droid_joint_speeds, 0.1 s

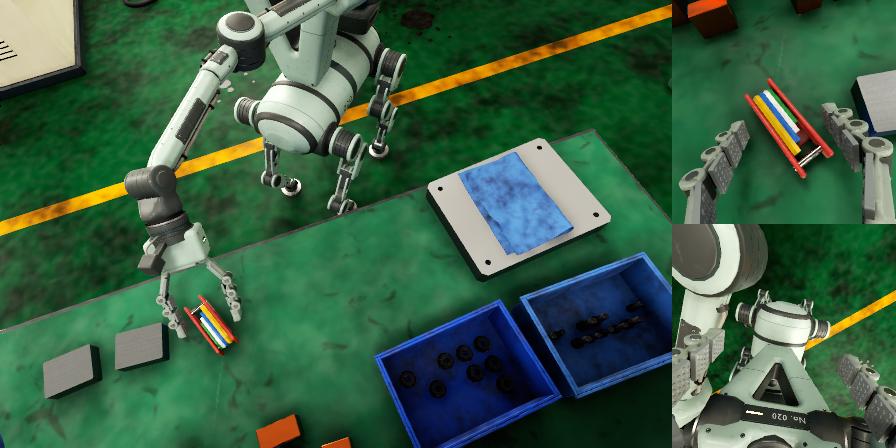R joints 145 17 -92 96 -36 98 -98, 332 28 1087, 0 0 -100, 0 -100 0, 116. L joints 100 -20 101 33 54 56 37, 871 286 886, 51 47 -72, 67 -74 0, 82. Torso joints 228. Camera 897 611 1544, -37 -28 -89, -44 89 -9

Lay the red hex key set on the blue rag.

[0.00, 0.00, 0.00, 0.00, 0.00, 0.00, 0.00, 0.00, 0.00, 0.00, 0.00, 0.01, 0.00, 0.00, 0.00, 0.64, 0.000]
